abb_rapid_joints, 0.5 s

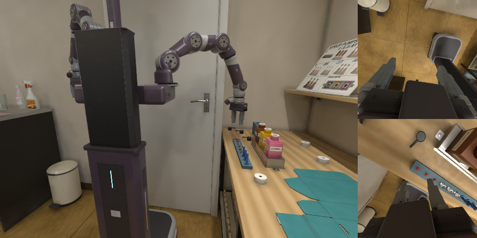R joints 58 54 21 78 0 28 -14, 292 -566 135, 0 0 -100, -71 -71 0, 44. L joints 61 3 33 116 0 29 -61, 196 446 298, 0 0 -100, 0 -100 0, 94. Torso joints 834. Base. Camera -762 -401 394, 96 19 -23, 19 -98 -1
T_ROB_R: MoveAbsJ [58.4,53.6,20.9,77.8,0.3,27.5,-13.6], vmax, fine, tool0;
T_ROB_R: g_MoveTo 43.9;
T_ROB_L: MoveAbsJ [61.5,2.7,33.2,115.5,0.0,28.6,-61.4], vmax, fine, tool0;
T_ROB_L: g_MoveTo 94.0;
Set_torso [833.8];
Set_base [0.0,0.0,0.0];

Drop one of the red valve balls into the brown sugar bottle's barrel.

T_ROB_R: MoveAbsJ [58.4,53.6,20.9,77.8,0.2,27.6,-13.5], vmax, fine, tool0;
T_ROB_L: MoveAbsJ [61.4,2.8,33.2,115.5,-0.1,28.6,-61.3], vmax, fine, tool0;
Set_base [0.5,-0.6,0.0];
